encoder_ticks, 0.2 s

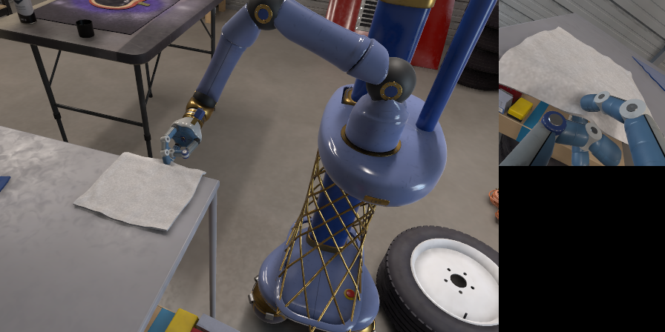R joints 90 63 -1 94 86 81 -66, 306 -476 946, 98 1 -18, 1 -100 0, 14, tips 0 27 98, 8 2 142, -10 3 142. Torso joints 590. Camera 914 -133 1535, -74 -17 -65, -28 96 7
3068,2761,2041,3117,3024,2973,1295,14,0,27,98,8,2,142,-10,3,142,590

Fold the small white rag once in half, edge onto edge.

3039,2712,2017,3144,3012,2922,1320,1,0,27,98,2,1,139,-4,2,139,590
